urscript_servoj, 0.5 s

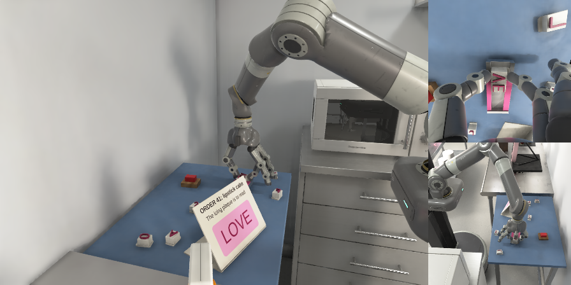R joints -19 57 -60 99 36 72 102, 579 -211 44, -3 1 -100, -100 5 3, 28, tips 0 -28 175, 30 95 176, 0 23 177, -30 94 177. Torso joints 780. Base. Camera 340 693 454, 34 -89 -30, -93 -35 -2
servoj([-0.3347, 0.9948, -1.0390, 1.7237, 0.6211, 1.2509, 1.7877])
rq_move(207)
set_thumb([0.000, -0.028, 0.175])
set_index([0.030, 0.095, 0.176])
set_middle([0.000, 0.023, 0.177])
set_ring([-0.030, 0.094, 0.177])
set_torso([0.780])
set_base([0.000, 0.000, 0.0000])

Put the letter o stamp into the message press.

servoj([-0.3447, 0.9694, -1.0578, 1.7212, 0.5862, 1.2771, 1.7927])
rq_move(193)
set_thumb([0.000, -0.031, 0.175])
set_index([0.030, 0.112, 0.167])
set_middle([0.000, 0.029, 0.177])
set_ring([-0.030, 0.115, 0.165])
set_base([0.000, 0.000, -0.0002])
